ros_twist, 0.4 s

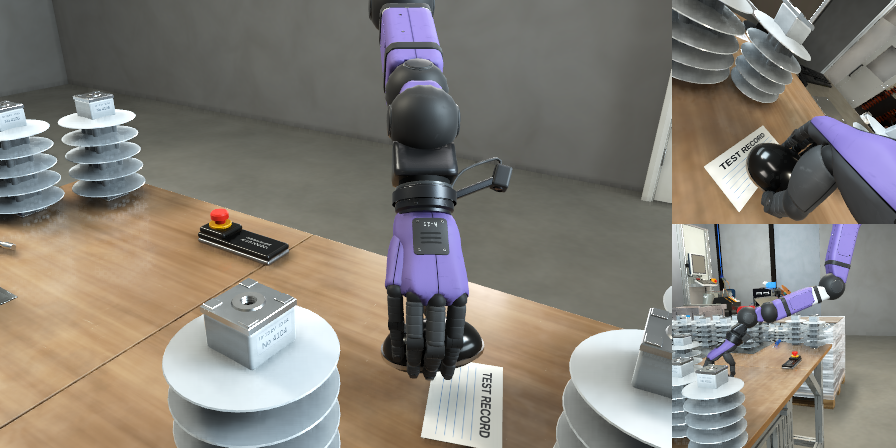R 419 295 59, 0 -1 -100, 84 55 -1, 56, tips 16 11 123, 21 81 123, 4 83 123, -13 84 120, -28 77 107. Base. Camera 883 490 428, -74 -52 -42, -57 82 -1

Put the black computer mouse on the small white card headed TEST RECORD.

twist: {linear: {x: -0.001, y: 0.099, z: -0.090}, angular: {x: 0.01, y: 0.00, z: -0.11}}
gripper: {position: 0.041}
thumb: {thumb_x: 0.000, thumb_y: 0.000, thumb_z: 0.000}
index: {index_x: 0.000, index_y: 0.000, index_z: 0.000}
middle: {middle_x: 0.000, middle_y: 0.000, middle_z: 0.000}
ring: {ring_x: 0.000, ring_y: 0.000, ring_z: 0.000}
little: {little_x: 0.000, little_y: 0.000, little_z: 0.000}
cmd_vel: {linear: {x: 0.000, y: 0.000}, angular: {z: 0.000}}
